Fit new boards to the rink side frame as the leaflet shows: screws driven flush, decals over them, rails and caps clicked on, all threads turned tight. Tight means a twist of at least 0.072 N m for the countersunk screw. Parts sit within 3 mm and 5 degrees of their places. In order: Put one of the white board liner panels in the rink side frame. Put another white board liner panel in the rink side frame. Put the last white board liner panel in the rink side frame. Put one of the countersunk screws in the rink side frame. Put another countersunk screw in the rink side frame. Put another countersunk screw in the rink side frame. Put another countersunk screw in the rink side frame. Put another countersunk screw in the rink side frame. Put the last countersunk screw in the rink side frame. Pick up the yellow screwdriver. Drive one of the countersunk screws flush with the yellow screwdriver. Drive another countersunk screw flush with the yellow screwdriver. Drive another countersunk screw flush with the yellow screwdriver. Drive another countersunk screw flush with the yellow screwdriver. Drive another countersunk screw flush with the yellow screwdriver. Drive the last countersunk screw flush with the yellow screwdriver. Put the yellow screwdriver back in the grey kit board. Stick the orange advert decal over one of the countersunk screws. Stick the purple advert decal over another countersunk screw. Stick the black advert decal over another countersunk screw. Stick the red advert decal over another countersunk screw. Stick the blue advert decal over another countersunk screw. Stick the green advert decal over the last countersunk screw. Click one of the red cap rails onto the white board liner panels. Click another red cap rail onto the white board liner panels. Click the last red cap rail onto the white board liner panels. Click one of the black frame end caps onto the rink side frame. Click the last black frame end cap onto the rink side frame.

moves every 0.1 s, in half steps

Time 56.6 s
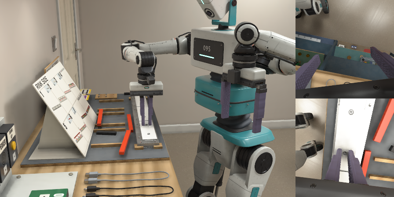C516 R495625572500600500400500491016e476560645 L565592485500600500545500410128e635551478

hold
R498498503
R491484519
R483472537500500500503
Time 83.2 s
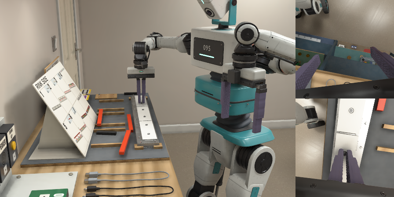C516 R488625647500600500400500491008e506558720 L565592485500600500545500410128e635551478

R500504500
hold
hold
R500500500500500500508
hold
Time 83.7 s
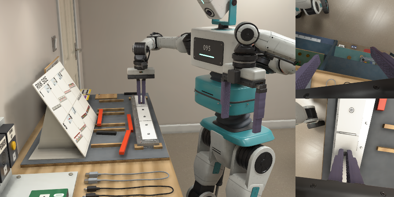C516 R488625647500600500400500491008e506558720 L565592485500600500545500410128e635551478

hold
hold
R499496502
R487482511
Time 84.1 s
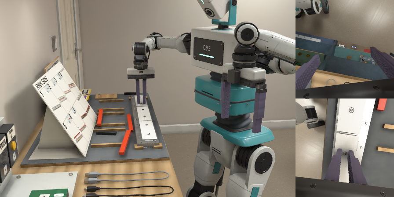C516 R488625647500600500400500491016e506558720 L565592485500600500545500410128e635551478

R475470524
R455472544
R436478560500500500503
R429482567
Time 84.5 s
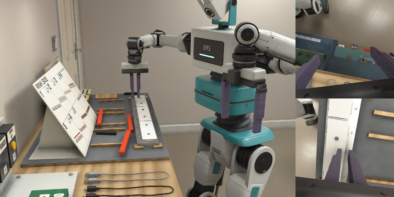C516 R478619656500600500400500491016e511555723 L565592485500600500545500410128e635551478

R429482567
R429484567
R429486567
R430492568
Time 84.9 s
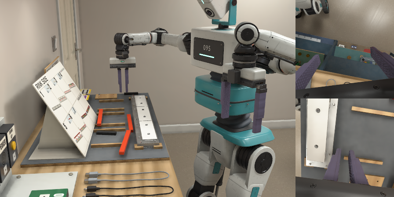C516 R463616670501600499400501491019e514553725 L565592485500600500545500410128e635551478

R430498568
R428504568
R427508566
R429512567
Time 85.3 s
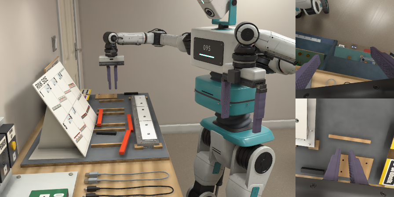C516 R447616685501600499400501491019e511554724 L565592485500600500545500410128e635551478

R429514567
R429516567e470508480
R432516562e465504477
R446512550
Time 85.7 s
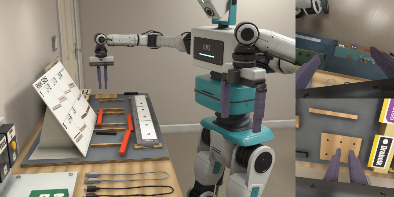C516 R432619699501600499400501491019e504556719 L565592485500600500544500410128e635551478

R461506533
R480504517
hold
hold
